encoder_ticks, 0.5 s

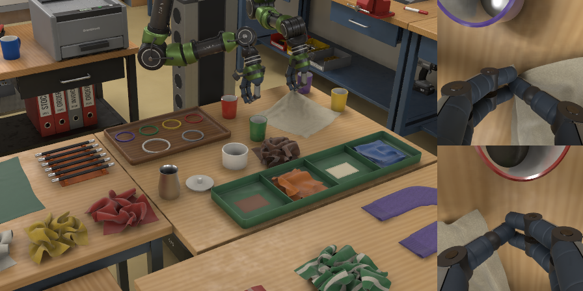R joints -56 -21 129 -25 -89 -129, 248 -20 54, -16 0 -99, -99 -3 16, 0, tips 0 -4 144, 12 4 145, -12 4 145. L joints -15 -39 139 -12 -73 -159, 240 196 54, -18 0 -98, 98 12 -18, 0, tips 0 8 144, 12 -2 145, -12 -3 146. Torso joints 637. Base. Camera 1860 -1159 1003, -73 46 -50, 52 85 1
1408,1812,3514,1766,1036,578,0,0,-4,144,12,4,145,-12,4,145,1882,1603,3632,1912,1218,244,0,0,8,144,12,-2,145,-12,-3,146,637,0,0,2048

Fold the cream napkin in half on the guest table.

1461,1826,3470,1791,1200,431,27,0,-23,146,12,21,146,-12,22,146,1882,1603,3632,1912,1218,244,0,0,-7,137,12,8,140,-12,10,140,637,0,0,2048
